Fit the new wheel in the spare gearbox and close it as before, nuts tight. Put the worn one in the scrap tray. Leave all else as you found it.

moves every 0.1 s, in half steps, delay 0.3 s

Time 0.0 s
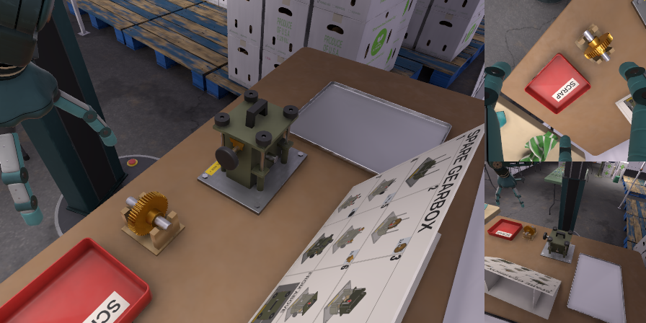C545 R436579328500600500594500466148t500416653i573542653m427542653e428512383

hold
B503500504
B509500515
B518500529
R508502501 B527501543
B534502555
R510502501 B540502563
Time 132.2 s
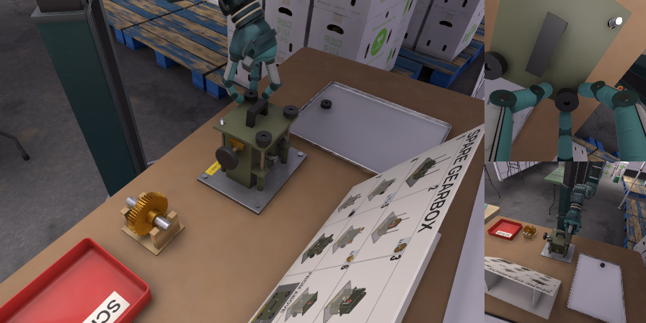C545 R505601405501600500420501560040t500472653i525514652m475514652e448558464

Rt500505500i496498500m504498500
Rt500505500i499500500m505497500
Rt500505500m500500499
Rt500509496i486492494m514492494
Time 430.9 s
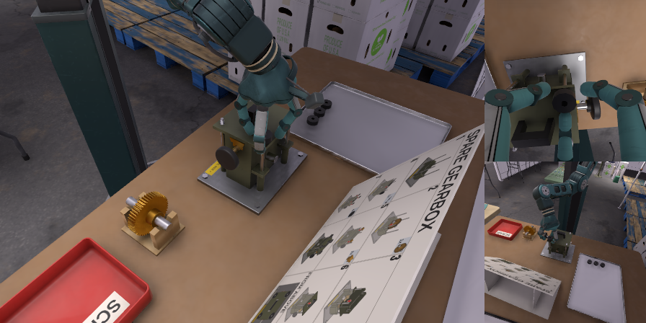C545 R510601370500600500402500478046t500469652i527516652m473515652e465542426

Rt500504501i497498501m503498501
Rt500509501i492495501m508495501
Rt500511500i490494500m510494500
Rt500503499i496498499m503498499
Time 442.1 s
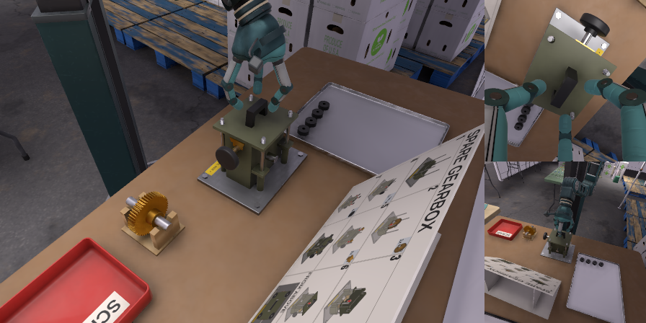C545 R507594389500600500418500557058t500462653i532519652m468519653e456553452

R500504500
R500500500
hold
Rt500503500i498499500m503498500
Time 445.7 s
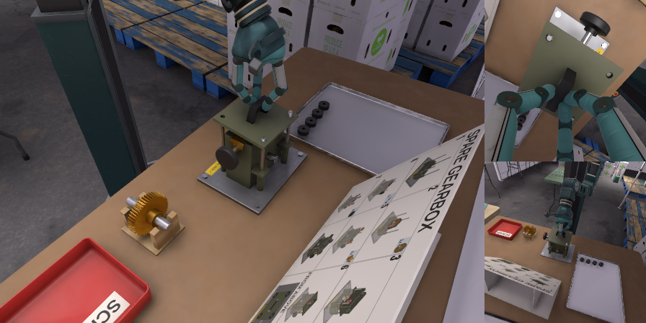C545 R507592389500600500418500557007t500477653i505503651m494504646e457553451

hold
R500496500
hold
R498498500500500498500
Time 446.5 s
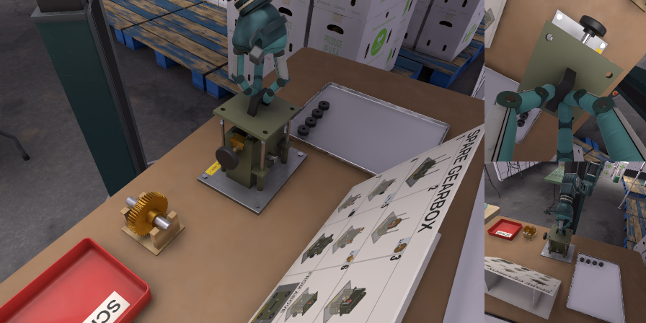C545 R507589389501600500418501557007t500477653i505503651m494504646e456553451

R494500502499502492500
R494498502499500492500
R494498500499500492500
R496498500501500492500
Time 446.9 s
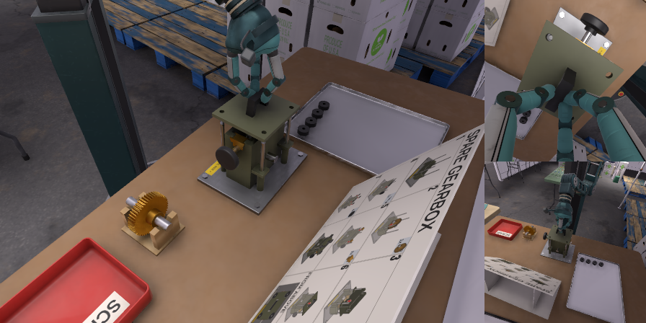C545 R506589389508600500419506558007t500477653i504503651m494504646e454553453

hold
hold
R500502500
R500506500
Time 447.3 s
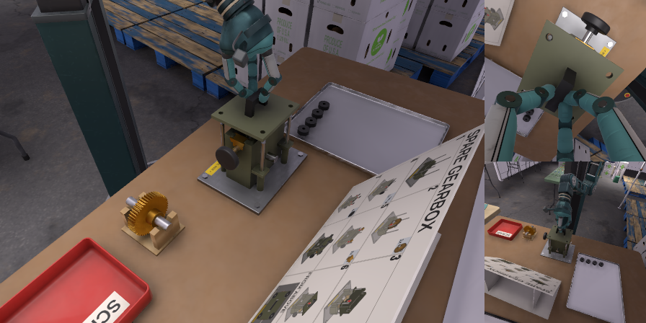C545 R505589389514599501419511558007t500477653i504503651m494504646e453554455

R500508500
R500508502
R500506502
R500506500
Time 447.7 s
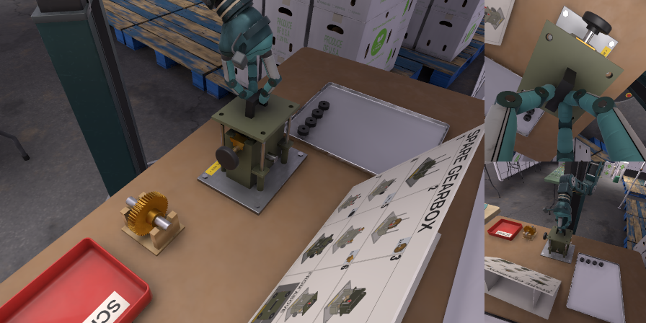C545 R505591389514599501419511558007t500477653i504503651m494504646e452554455

R500508500
R500508500
R500508500
R500508500
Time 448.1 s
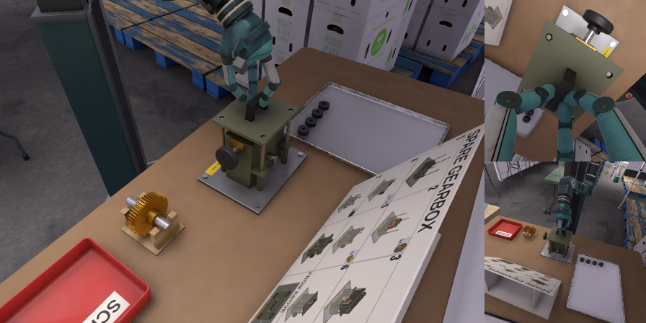C545 R505593389514599501419511558007t500477653i504503651m494504646e452554455

R500508500
R500508502
hold
hold
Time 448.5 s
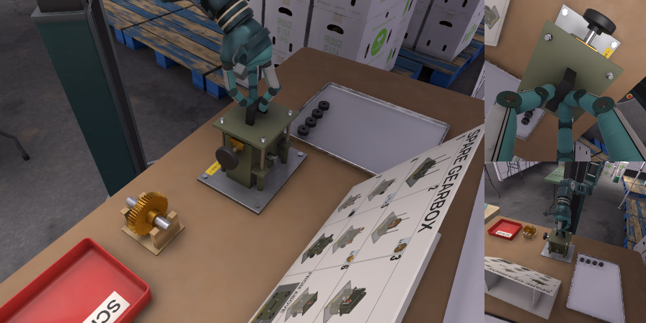C545 R505595389514599501419511558007t500477653i504503651m494504646e452554456

R500502500t500527486i475485478m517490487
Rt500510496i491494494m506496496
Rt500499500i501500500m499500500
Rt500499500
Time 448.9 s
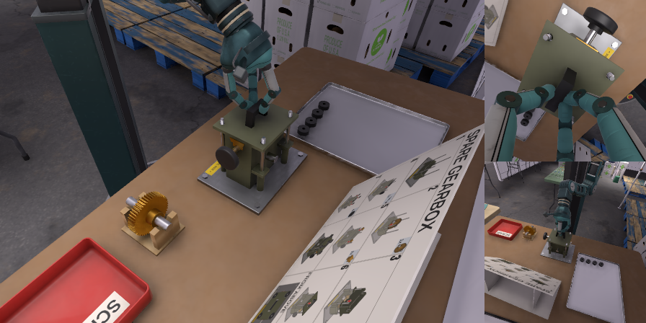C545 R505596389514599501419511558007t500477653i504503651m494504646e452554456

Rt500499500i501501500m498501500
Rt500499499i502501499m498501500
Rt500495499i506504500m494504502
Rt500490499i519511500m485508504
Rt500486499i529517500m480512505
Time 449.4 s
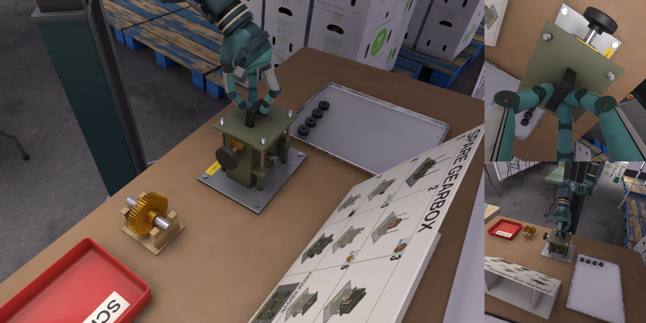C545 R505596390514599501419511558012t500473653i507504651m492505646e452554456

Rt500490500i522513501m482510505
Rt500497500i511507501m488507503
Rt500502500i502501501
R500500500500500502500
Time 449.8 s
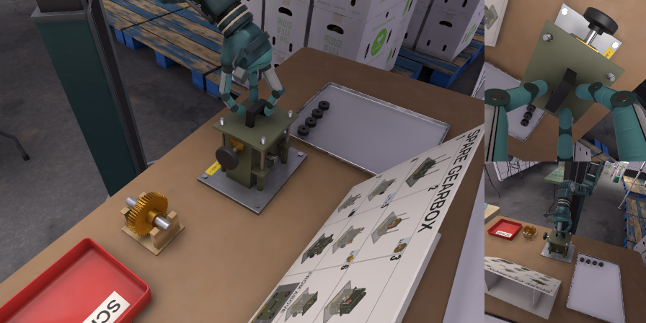C545 R505597389514599501419511558053t500460652i530518651m474515651e452554456

R500502500498500506500
R502504500499500510500
R504506502499500510500
R504506502499500512500
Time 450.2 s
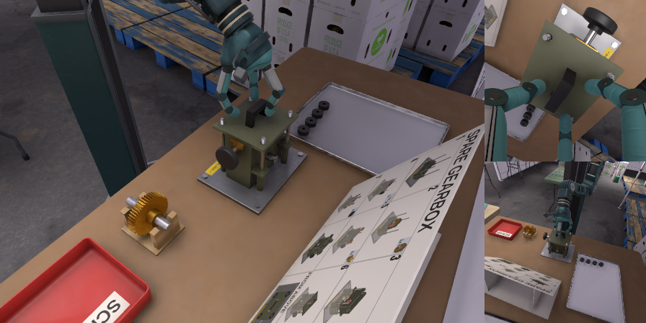C545 R505597389512599500419509558058t500462652i533519652m469518652e452554456

R502506500501498512500
R502504500501498510500
R502502500498500506500
hold
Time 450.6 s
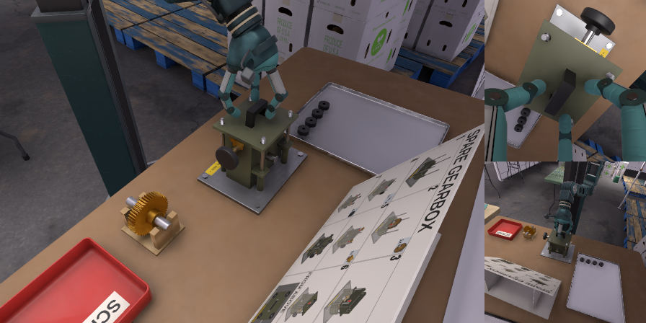C545 R506598390503600500418502557058t500462652i532519652m468518652e454553454

hold
Rt500509500i491495500m509495500
Rt500512503i492495502m508495502
Rt500512503i492495502m508495502
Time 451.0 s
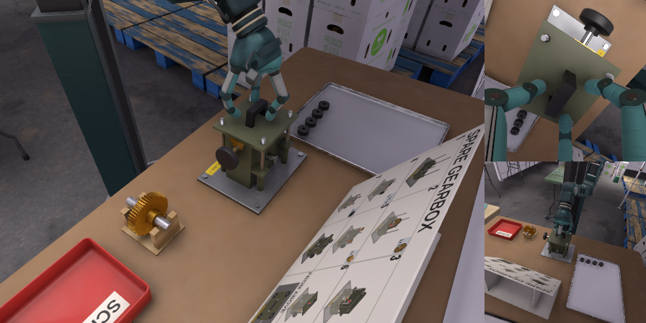C545 R506598389500600500418500557058t500462652i532519652m468518652e455553453

Rt500514501i492495502m508495502
Rt500519497i490494501m510494500
Rt500521495i489494499m511493499
Rt500522492i488493497m511494497
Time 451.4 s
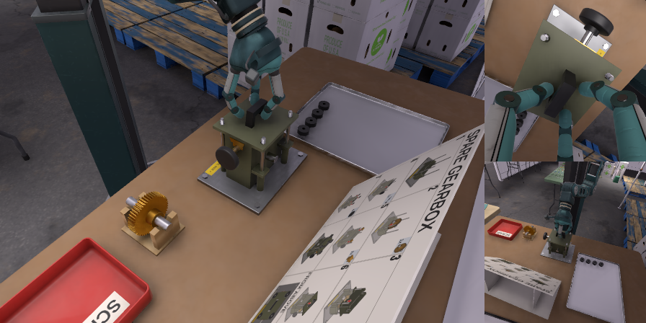C545 R506598389500600500418500557035t500476655i524514655m477513655e455553454

Rt500523490m510494497
Ri488493495m514492494
Ri486492494m513492495
Ri488493495m509494496
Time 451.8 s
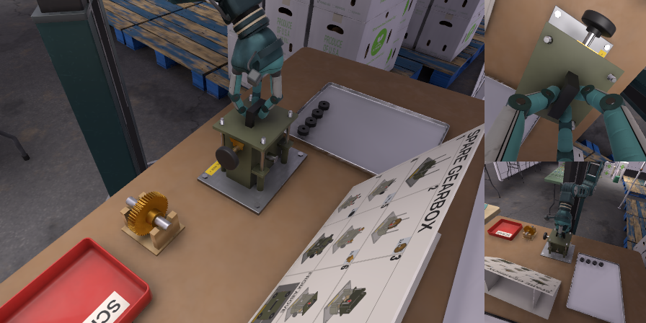C545 R507599389500600500418501557017t500484655i514508654m485509655e455553453

Ri493494497m502496499
Ri496495498m500497500
R500494502i498495499m498497501
R502494500500500500500
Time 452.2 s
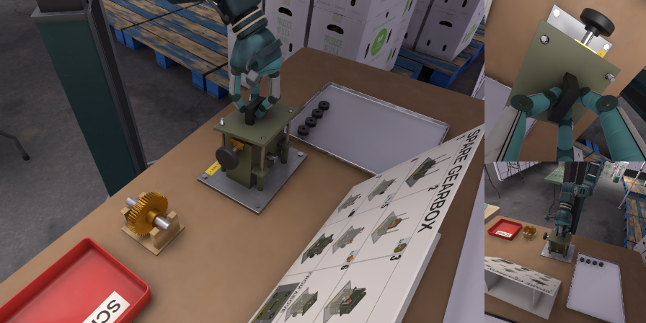C545 R506599389500600500418500557007t500487654i510506653m490506653e455553453

R504494500
R506490498
R506486498
R504482498
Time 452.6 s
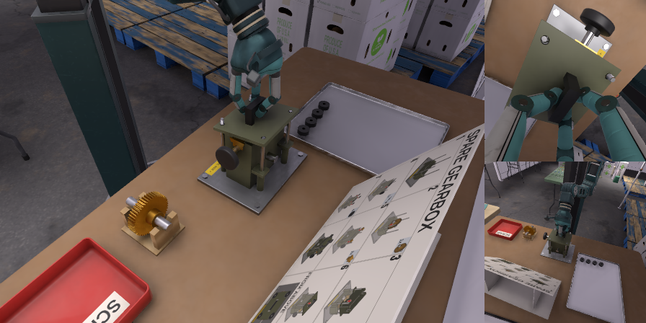C545 R506599389500600500418499557008t500488654i511506654m489506655e455553453

R504482498
R502482496
R502482496
R504480498
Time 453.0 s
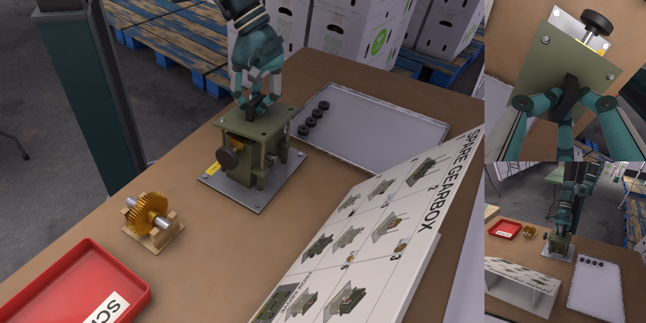C545 R507596389499600500418499557008t500488654i510506654m489507655e456553452

R504476498
R504472498m502499499
R502470498
R502474498
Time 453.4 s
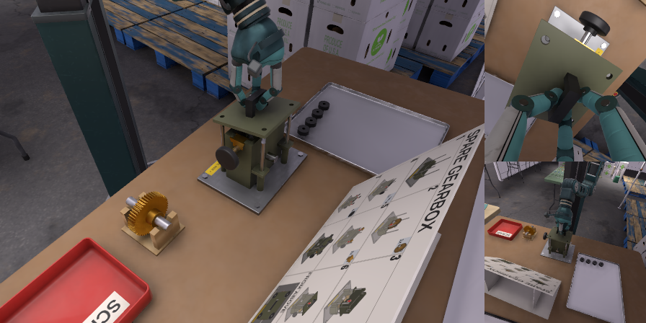C545 R507593389500600500418499557008t500489654i510506654m488507655e456553452

R500484500
hold
R498494500
R500494500
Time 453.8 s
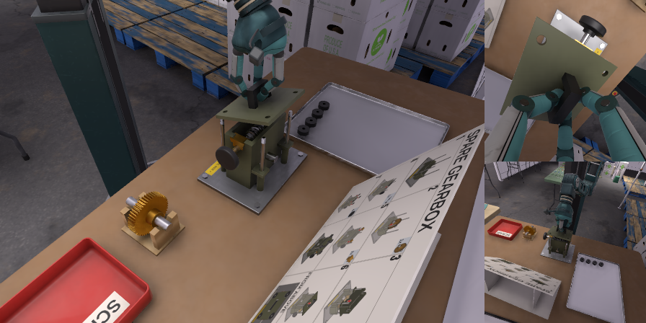C545 R507589389500600500418500557007t500490653i510506654m488507655e457553450

hold
hold
hold
R502486502
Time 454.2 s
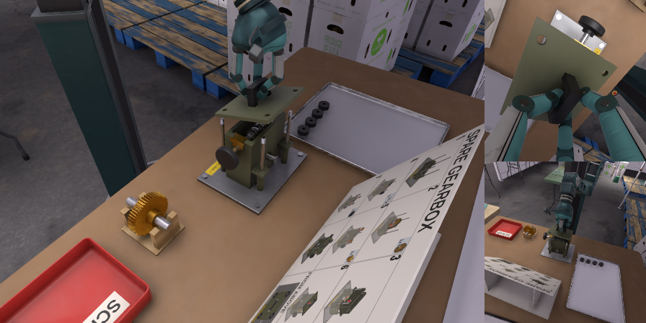C545 R507588389500600500418500557007t500490653i510506654m488507655e457552450

R506476504500498500500
R515476507502488504500
R523484512503478510500
R531490516505474512500
R537492517505474512500
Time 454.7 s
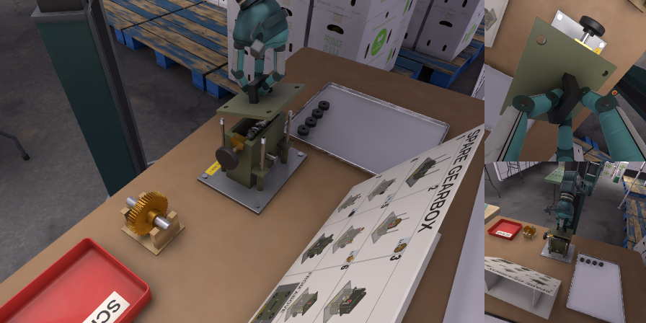C545 R508585389499600500417499556007t500490653i510506654m488507655e459552448

R537492515505474512500
R535492515505474512500
R533492517505474512500
R536492521505472512500
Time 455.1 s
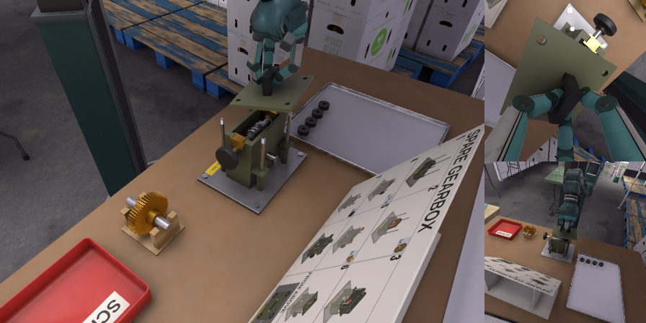C545 R515583393490599503408490538007t500490653i510506654m488507655e466549444

R538492521505472512500
R538492519505472512500
R537494517505474510500
R537496515505474508500
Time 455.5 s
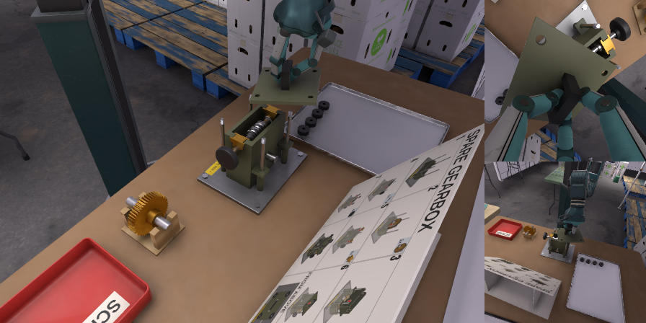C545 R523582397480598503404480518007t500491653i510506654m488507655e474546441

R539498515502472506500
R539498515500470502500
R539500517500470498500
R541502517500470498500
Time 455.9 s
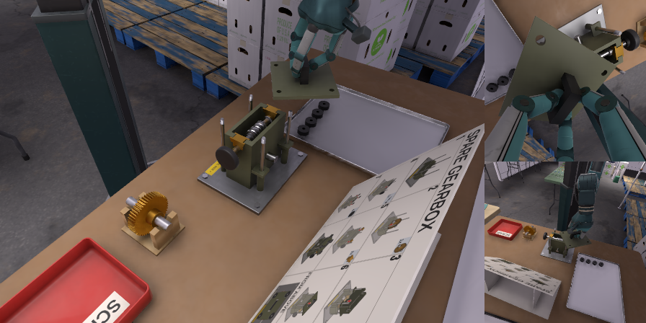C545 R531582400472596501404472497007t500491653i510506654m488507655e482541438

R543500517500470498500
R543500517500470498500
R541502515500470500500
R541502515500470500500
